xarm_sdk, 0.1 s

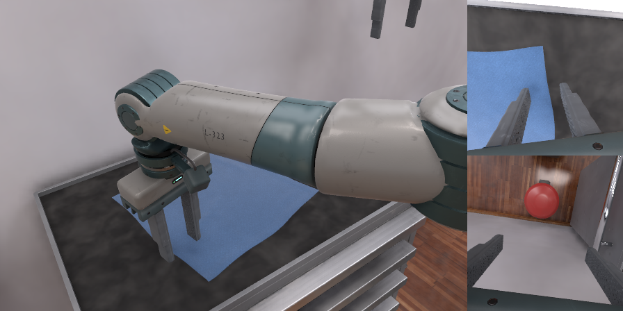R 692 62 1157, 0 0 -100, 0 100 0, 128. L 487 810 1002, 6 -4 -100, -23 97 -5, 46. Camera 59 961 1468, 71 -43 -56, -55 -83 -5
right.set_servo_cartesian([691.7, 62.3, 1157.3, -179.9, -0.1, -180.0])
right.set_gripper_position(850)
left.set_servo_cartesian([487.5, 810.1, 1001.8, -177.1, 3.0, -166.4])
left.set_gripper_position(308)

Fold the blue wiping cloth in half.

right.set_servo_cartesian([691.4, 61.5, 1157.6, -179.9, -0.1, -180.0])
left.set_servo_cartesian([487.5, 810.8, 997.9, -177.0, 2.9, -166.1])
left.set_gripper_position(168)
